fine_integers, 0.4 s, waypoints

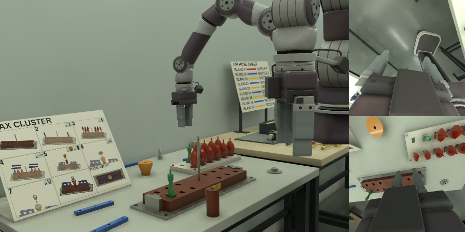R 426 -347 1022, 0 2 -100, -66 -75 -1, 31. L 240 409 1093, 1 -1 -100, 0 -100 1, 94. Base. Camera 425 1041 1222, 3 -99 -12, -100 -3 -3
42591,-34703,102169,-29260,11055,133,3094,24014,40881,109277,31324,-10,108,9400,0,0,0

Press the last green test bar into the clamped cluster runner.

41466,-43413,97596,-29342,11088,-1,3094,24016,40833,109297,31344,-9,97,9400,0,-1,0
